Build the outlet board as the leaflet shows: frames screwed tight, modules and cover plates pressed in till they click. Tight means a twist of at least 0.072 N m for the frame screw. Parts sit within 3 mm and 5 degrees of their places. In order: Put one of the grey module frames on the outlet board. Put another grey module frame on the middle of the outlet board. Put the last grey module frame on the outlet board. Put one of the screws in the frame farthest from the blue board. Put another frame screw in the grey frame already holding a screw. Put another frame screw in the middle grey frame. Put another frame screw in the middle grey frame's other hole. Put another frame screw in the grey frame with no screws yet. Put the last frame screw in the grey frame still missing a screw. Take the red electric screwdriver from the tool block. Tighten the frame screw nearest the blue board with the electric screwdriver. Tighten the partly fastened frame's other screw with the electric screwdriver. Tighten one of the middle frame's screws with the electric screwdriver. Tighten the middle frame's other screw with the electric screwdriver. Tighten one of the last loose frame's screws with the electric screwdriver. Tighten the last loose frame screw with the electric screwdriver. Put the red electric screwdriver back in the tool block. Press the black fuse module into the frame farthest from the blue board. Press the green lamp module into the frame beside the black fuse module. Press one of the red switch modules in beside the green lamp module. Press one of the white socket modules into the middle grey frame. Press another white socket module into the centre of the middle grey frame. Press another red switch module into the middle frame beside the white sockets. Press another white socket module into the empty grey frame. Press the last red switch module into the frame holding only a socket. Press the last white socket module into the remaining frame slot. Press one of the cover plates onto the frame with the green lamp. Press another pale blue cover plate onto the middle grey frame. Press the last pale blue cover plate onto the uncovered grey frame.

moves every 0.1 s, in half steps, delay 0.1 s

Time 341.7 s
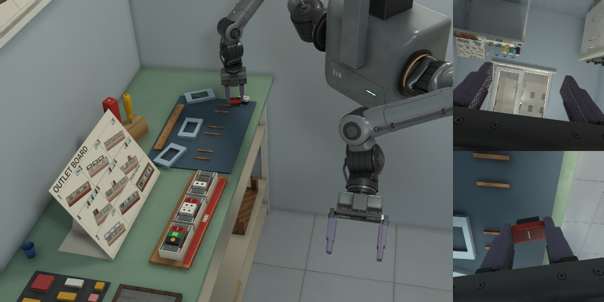C538 R483821741500600501600500500042e530697762 L546743471477550416596500473094e616665506

R470500397500508500500e435536484
R468500396500508500500
R470500397500508500500
R470502399500508500500
R470502399500510498500
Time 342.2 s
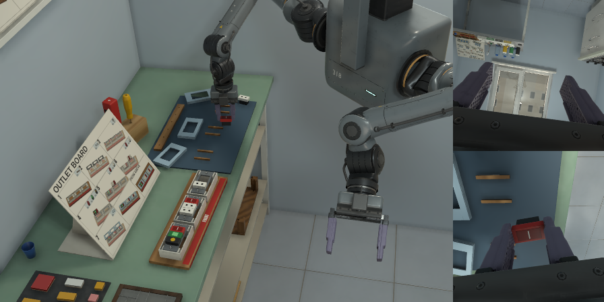C538 R475821711500600500600500491042e512706757 L546743471477550416596500473094e616665506

R470502397500510498500
R466500394500508500500
R466500396500508500500
R466500398500508500500e427526428
R468498396500508500500e431522423
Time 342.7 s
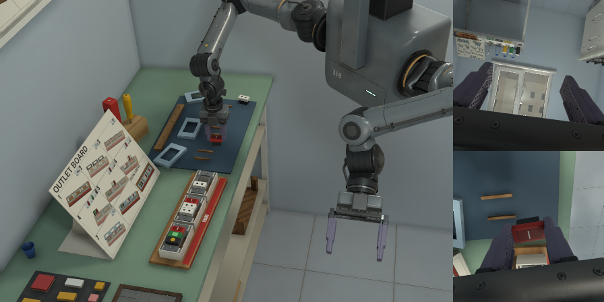C538 R466822682501600500598500483042e489716741 L546743471477550416596500473094e616665506

R468498396500510502500e438524418
R470502399500510502500e444524414
R470502401500508500500e450518413
R471500409500508500500e460516418
R478510434e474516437
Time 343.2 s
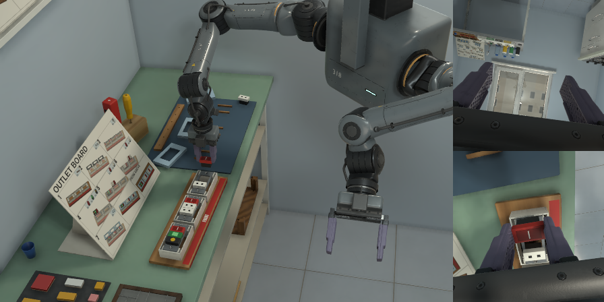C538 R457822653500600500597500474042e473722718 L546743471477550416596500473094e616665506

R490520461500502500500e486512460
R496516483
hold
R500500500
hold
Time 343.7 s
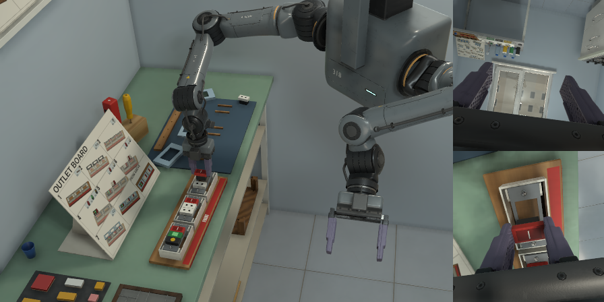C538 R454825643500600500596500472042e469725708 L546743471477550417596500473094e616665506

hold
R498502498500502500500
R498506496498502500500
R500512496
R500516500
R500516500
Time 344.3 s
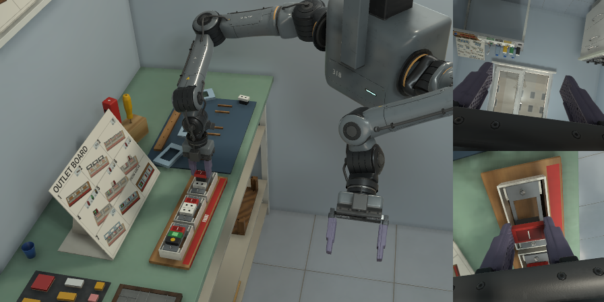C538 R454826642500600499596500471042e469726707 L546743471477550417596500473094e616665506

R500514500
R500512500
R500512500
R500512498
R500512498
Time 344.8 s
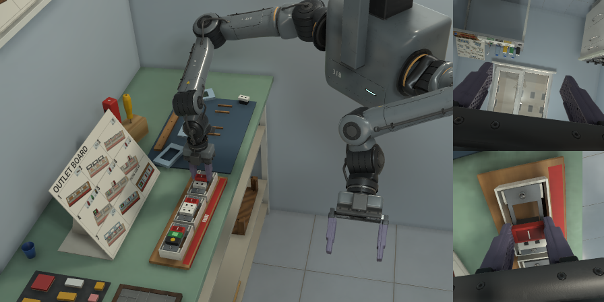C538 R454830642500600499596500471042e469727706 L546743471477550417596500473094e616665506

R500514498
R500514498
R500516500
R500520500
hold
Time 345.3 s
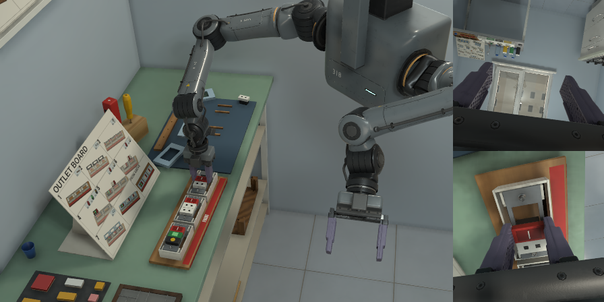C538 R454832642500600500596499471042e469728706 L546743471477550417596500473094e616665506

hold
R500506500
R500502500
R500500498
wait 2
R500500498500500500514
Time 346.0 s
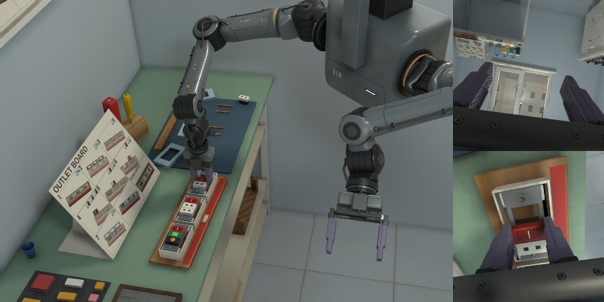C538 R454833642500600500596500471042e469729705 L546743471477550417596500473094e616665506

R500500498500500500510
hold
hold
hold
hold
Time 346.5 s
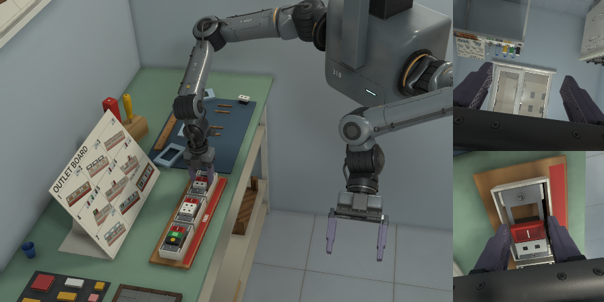C538 R454833642500600500596500471052e469729705 L546743471477550417596500473094e616665506

hold
hold
R505482515500502500505
R511466531
R518474562500502500500
R528490587500504500500
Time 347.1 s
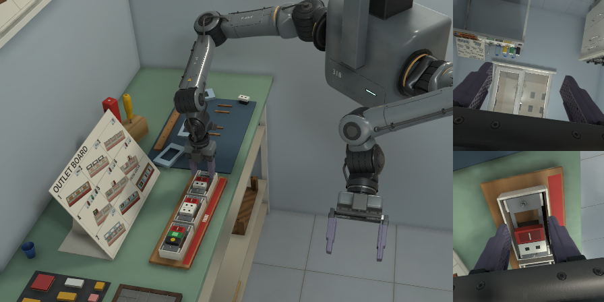C538 R456828647500600500595500470052e470727710 L546743471477550417596500473094e616665506

R534498602500504500500
R536500602500504500500
R532500602500506500500
R528500601
R528498603500504498500
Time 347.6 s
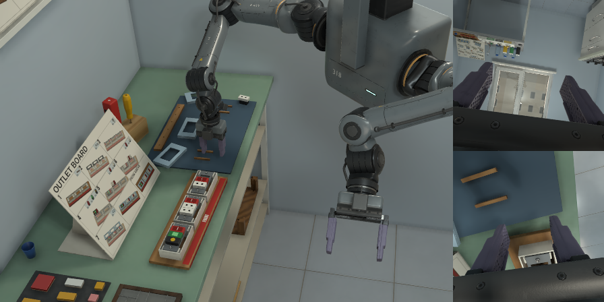C538 R464827675500600500594500466057e482720733 L546743471477550417596500473094e616665506

R530500603500504498500
R530502605500504500500
R528502605500506500500
R530500603500506500500e572464547
R532500602500504500500e572470541
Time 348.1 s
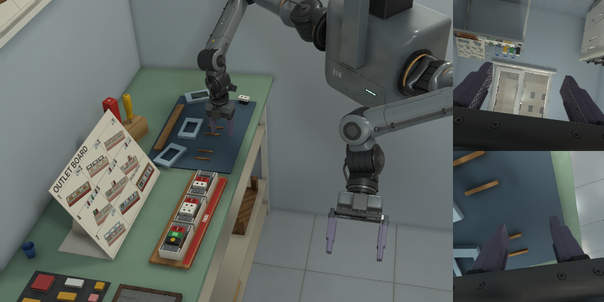C538 R472827704500600500592500461057e501710751 L546743471477550417596500473094e616665506

R532502602500504500500
R530502599500504500500
R532502602500504500500
R532500602500506500500
R532500602
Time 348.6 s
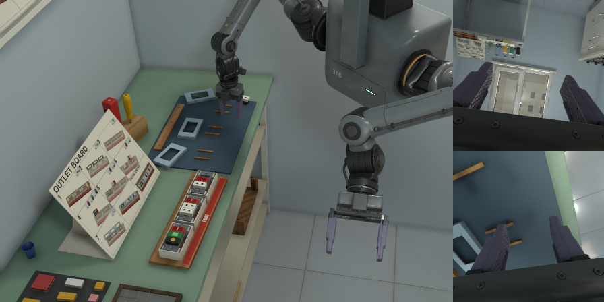C538 R481828733500600500591500458057e519701759 L546743471477550417596500473094e616665506

R530500599500504500500e547480511
R530500601500506500500
R530502599
R531506595502504500500
R530514585502506500500
